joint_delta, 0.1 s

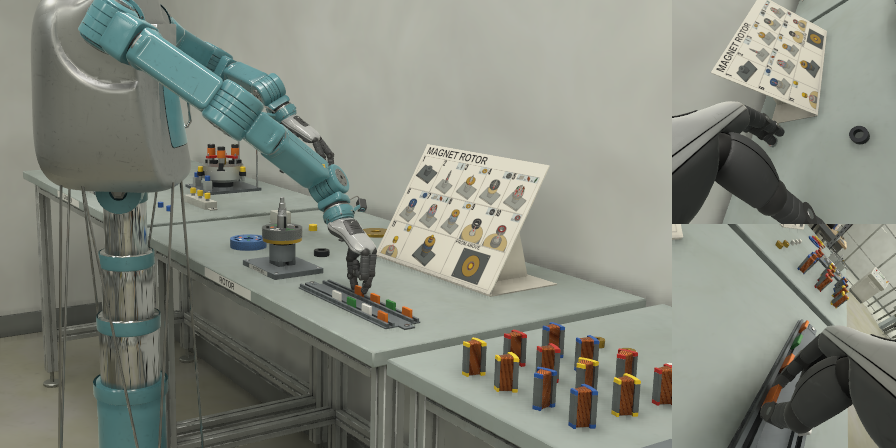R joints 60 21 -102 55 37 -70 121, 526 -274 29, 0 0 -100, 50 -87 0, 12, tips 15 26 124, 15 61 125, 7 44 71. L joints 50 64 -75 123 35 -54 50, 409 230 193, 0 0 -100, -94 34 0, 96, tips 15 12 123, 22 -105 124, 4 -106 126. Torso joints 495. Base. Camera 430 -2204 551, 2 98 -20, 100 -2 1

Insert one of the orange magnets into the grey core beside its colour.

R513515507552502458516488t501512497i502488497m500500498 L500500500500500501500500t500500500i500500500m500501500 B500500500
